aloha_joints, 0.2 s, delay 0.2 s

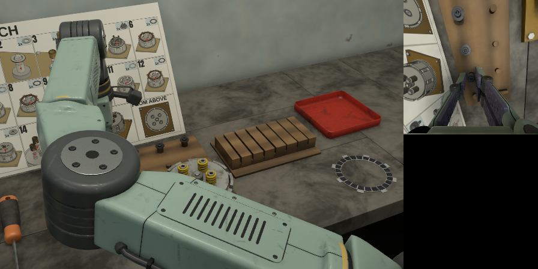R joints -46 101 92 68 79 92 88, 845 123 33, 0 -1 -100, -94 35 -1, 18. Torso joints 571. Base. Camera 167 286 538, 71 -41 -57, -51 -86 -3
[-0.798, 1.761, 1.601, 1.186, 1.380, 1.608, 1.536, 0.15, 0.571, 0.000, 0.000, 0.000]

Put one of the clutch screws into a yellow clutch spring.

[-0.794, 1.765, 1.598, 1.178, 1.377, 1.614, 1.542, 0.10, 0.571, 0.000, 0.000, 0.000]
